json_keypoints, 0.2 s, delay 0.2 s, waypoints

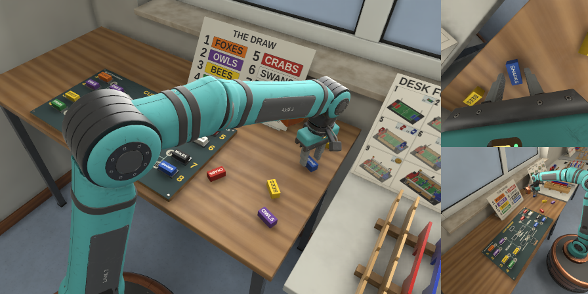R 765 -102 829, 0 0 -100, -96 27 0, 42. Camera 108 -400 1556, 49 51 -71, 72 -69 0
{"arm": {"points": [765.0, -102.4, 948.8, 794.9, -110.6, 828.9, 735.4, -93.9, 828.8]}}

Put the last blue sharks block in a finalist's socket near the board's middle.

{"arm": {"points": [764.8, -102.2, 944.8, 794.8, -110.6, 824.8, 735.5, -93.5, 824.7]}}
